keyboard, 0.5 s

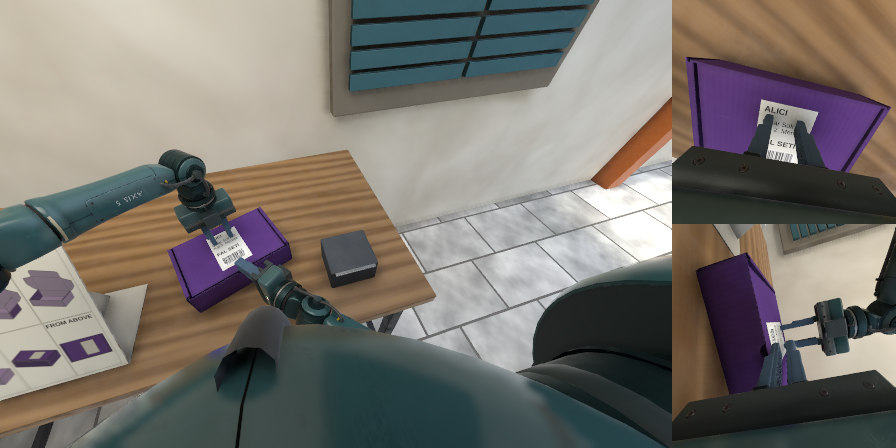R -214 488 300, -82 5 57, -4 -100 4, 9. L -293 493 390, 0 100 0, 79 0 61, 30. Base. Head -14 49. Camera 1365, 0 75 66, 100 0 0

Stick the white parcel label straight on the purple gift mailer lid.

L> d17 f6 s22
